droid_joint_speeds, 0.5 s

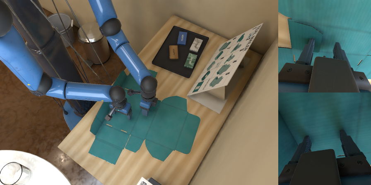R joints -24 -9 90 0 -82 -69, 344 -100 815, 0 0 -100, 100 5 0, 75. L joints -30 15 65 5 -76 32, 453 -24 825, 1 -10 -100, 5 -99 10, 50. Torso joints 819. Base. Camera 667 -453 1912, -24 41 -88, 90 44 -4

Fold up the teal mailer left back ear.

[0.00, 0.00, 0.00, 0.00, 0.00, 0.00, 0.20, 0.05, -0.10, 0.33, 0.00, -0.23, -0.03, 0.47, 0.000, 0.000, 0.000, 0.000]
